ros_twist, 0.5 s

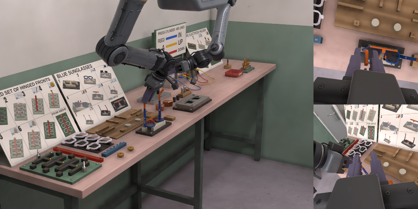R 269 -210 257, 62 74 -25, 72 -67 -20, 22. L 277 -89 162, 47 3 -88, 4 -100 -1, 22. Base. Camera -836 1622 776, 50 -81 -30, -85 -52 -1

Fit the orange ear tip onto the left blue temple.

right_twist: {linear: {x: 0.000, y: 0.000, z: 0.000}, angular: {x: 0.00, y: 0.00, z: 0.00}}
right_gripper: {position: 0.022}
left_twist: {linear: {x: -0.027, y: -0.002, z: 0.054}, angular: {x: 0.00, y: 0.00, z: 0.00}}
left_gripper: {position: 0.050}
cmd_vel: {linear: {x: 0.000, y: 0.000}, angular: {z: 0.000}}
